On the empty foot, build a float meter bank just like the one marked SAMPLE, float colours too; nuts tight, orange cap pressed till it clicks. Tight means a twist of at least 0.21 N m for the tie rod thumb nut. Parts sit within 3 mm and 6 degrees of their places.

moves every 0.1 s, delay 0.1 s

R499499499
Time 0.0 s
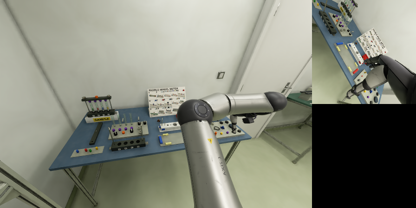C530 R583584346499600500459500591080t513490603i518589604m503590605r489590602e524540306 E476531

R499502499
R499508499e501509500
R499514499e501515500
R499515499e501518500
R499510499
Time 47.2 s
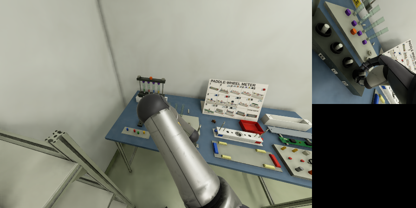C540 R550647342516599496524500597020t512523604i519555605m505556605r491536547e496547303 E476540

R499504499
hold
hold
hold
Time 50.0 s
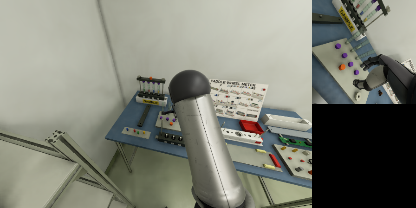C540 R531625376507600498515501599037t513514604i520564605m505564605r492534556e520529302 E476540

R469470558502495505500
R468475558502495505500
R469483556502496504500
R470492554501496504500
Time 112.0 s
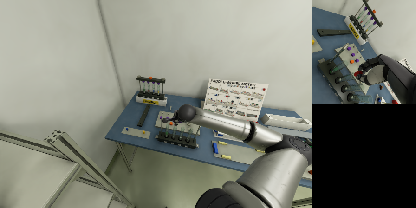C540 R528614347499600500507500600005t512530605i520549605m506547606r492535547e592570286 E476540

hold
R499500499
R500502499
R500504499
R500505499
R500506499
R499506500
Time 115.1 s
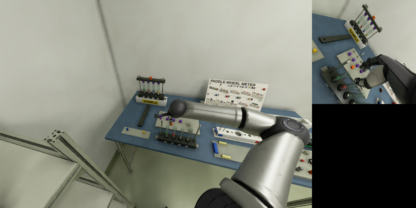C540 R515607351499600501508499600027t512520605i520559605m506560605r492534555e581554295 E476540

R445494512e450468528
R444505512
R443516513500499500500
R442525514
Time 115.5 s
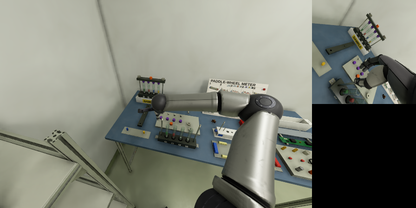C540 R499606354499600501508499600027t512520605i520559605m506560605r492534555e568546302 E476540

R440531514
R441534513
R442535513e439517520
R443535513e441524517
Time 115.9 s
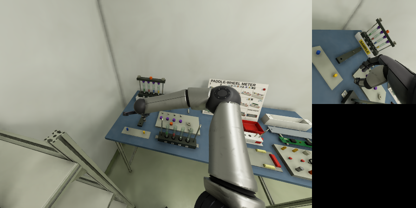C540 R478618360500600500507500600027t512520605i520559605m506560605r492534555e542546313 E476540

R444536513
R444538513
R445539512
R450542511
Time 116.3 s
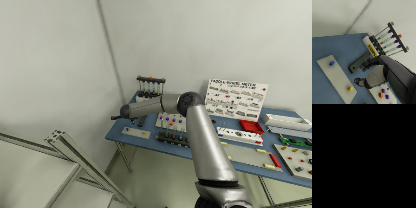C540 R459631364499600500507500600027t512520605i520559605m506560605r492534555e522556316 E476540

R457544510
R468543508
R480538506
R490528504501499501500
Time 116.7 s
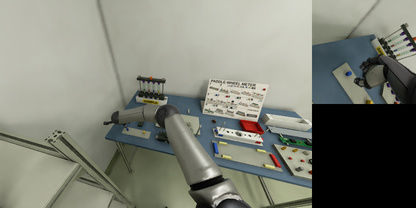C540 R447645367499600500507500600027t512520605i520559605m506560605r492534555e507569314 E476540

hold
hold
R501501499
hold
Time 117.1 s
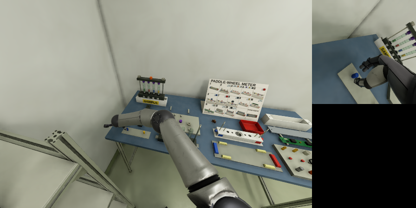C540 R446649368498600500506500600027t512520605i520559605m506560605r492534555e505572314 E476540

hold
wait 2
R501498499
hold
Re502504502
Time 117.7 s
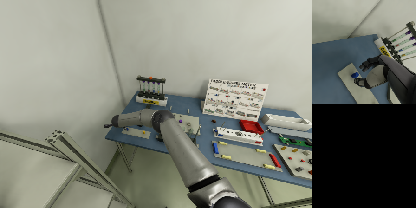C540 R446649368498600500506500600027t512520605i520559605m506560605r492534555e506572314 E476540

hold
hold
hold
hold
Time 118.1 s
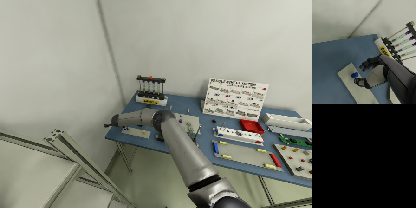C540 R446648368498600500506500600027t512520605i520559605m506560605r492534555e506572314 E476540

R500508499t501506500i500495500m500496500
R500516499t501507500m500495500
R499516499i500494500m500495500
Rt500506500i500494500m500495500
Rt500505500i500494500m500495500
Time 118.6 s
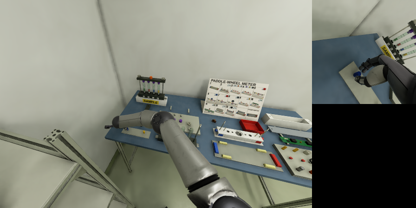C540 R446653368499600500506500600015t513526605i520553606m506554605r492534555e505574314 E476540

Rt500506500i500494500m500495500
R500499498t500506500i500494500m500495500
Rt500504498i499498499m499499499
Rt500508497i499497498m499498498r500500499
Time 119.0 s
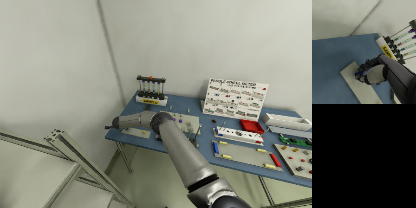C540 R446653368498600500506500600008t513529606i521548606m506551606r492534555e505575314 E476540

Rt501511496i499496498m499496498r500500497
Rt501510497
Rr500500498
R502493499r500500498
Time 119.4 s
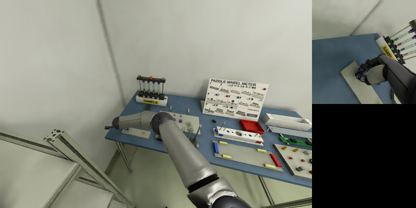C540 R446653368498600500506500600006t512531605i520548606m505551605r492534553e505574314 E476540

R506483498r500500498
R514469496
R525457493r500500498
R534450490e542457508
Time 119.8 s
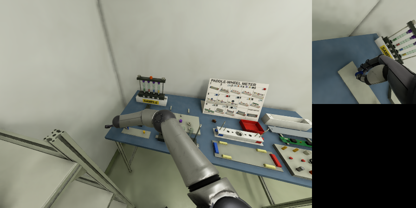C540 R448647367498600501506500600006t512531605i520548606m505551605r492534551e510567315 E476540

R540447488e549457505
R542447487i498495498r500501498e552460501
R544448487
R546449487
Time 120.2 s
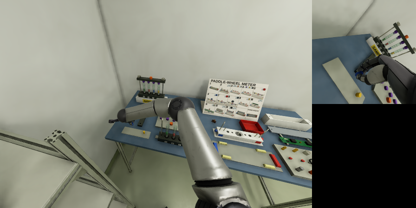C540 R461631364498600501506499600006t512531605i520548605m505551605r492534548e527554316 E476540

R549451487499500499500
R551454486r500501499
R553457486e559483482
R555460485
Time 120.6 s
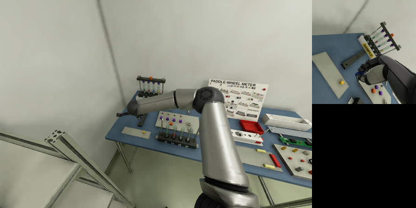C540 R477615360498600501506500600006t512531605i520548605m505551605r492535547e546544311 E476540

R557463484
R559466483
R561470483
R560475483
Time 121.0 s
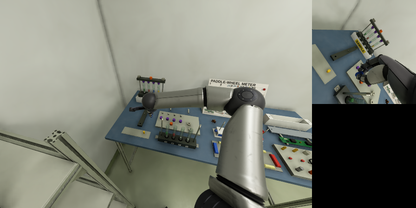C540 R494604356498600500506500600006t512531605i520548605m505551605r492536547e561543305 E476540

R558482484e557530469
R555489485
R552496486
R550505487
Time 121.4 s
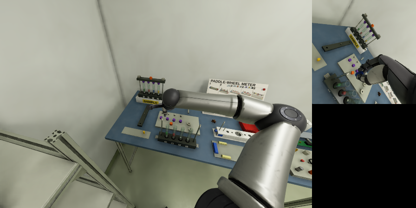C540 R513598351498600500506500600006t512531605i520548605m505551605r492536547e581551295 E476540

R549515487
R546524488m500495497
R540532489e520565468
R530535492
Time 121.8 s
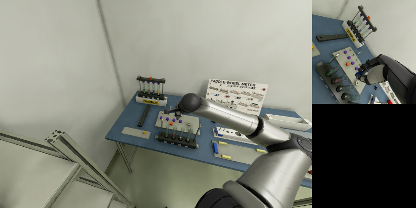C540 R530601346498600500506500600005t512531605i520548605m505550605r492536547e593571285 E476540

R519535495
R509527497
R503516498
hold
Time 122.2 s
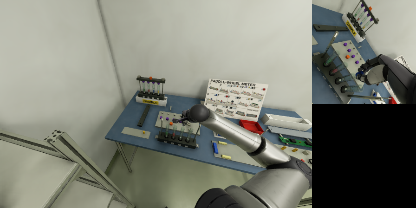C540 R538612344499600500506500600005t512531605i519548605m505550605r492536547e596585277 E476540

hold
hold
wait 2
R498500501
hold
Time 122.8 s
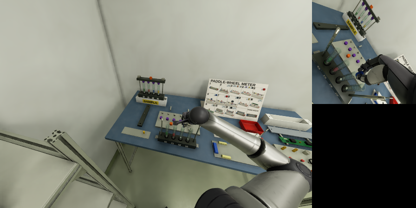C540 R539614344499600500506500600005t512531605i519548605m505550604r492536547e596586276 E476540

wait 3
R498500499
hold
R497502499
R498504499
